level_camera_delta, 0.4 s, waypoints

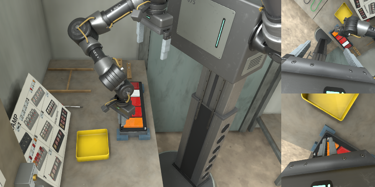R -34 870 786, 0 100 0, -76 0 65, 8. L 60 426 713, 0 100 0, -61 0 79, 110. Base. Camera 967, 4 66 75, 100 -6 0

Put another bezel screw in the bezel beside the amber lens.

R499509496500500500492 L500500500 B500500500
